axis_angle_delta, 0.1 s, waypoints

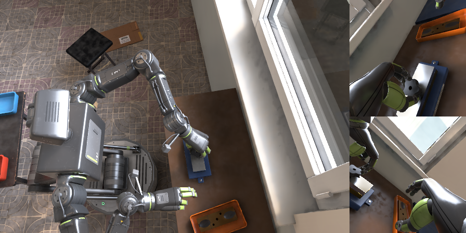R 468 -228 152, 49 0 -87, 86 15 48, 72, tips 15 3 125, 23 91 126, 6 90 126, -10 40 66, -21 39 60. L 533 -34 85, 1 2 -100, -87 50 0, 31, tips 24 -23 124, 25 -70 125, 4 -68 125, -10 -42 56, -22 -42 51. Base. Camera 504 -332 1158, -6 40 -92, 100 -2 -7

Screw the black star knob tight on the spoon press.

right position: 0.0 0.1 0.0; rotation: 0.20 0.98 0.10 0.4; gripper: 7.3; thumb: 0.0 0.0 0.0; index: 0.0 0.0 0.0; middle: 0.0 0.0 0.0; ring: 0.0 0.0 0.0; little: 0.0 0.0 0.0
left position: -0.3 -0.6 0.2; rotation: -0.08 0.20 -0.98 1.1; gripper: 1.7; thumb: -0.2 -0.4 0.0; index: 0.0 0.2 0.0; middle: 0.0 0.2 0.0; ring: 0.0 0.0 0.0; little: 0.1 0.1 0.0
base: 0.0 0.1 0.0
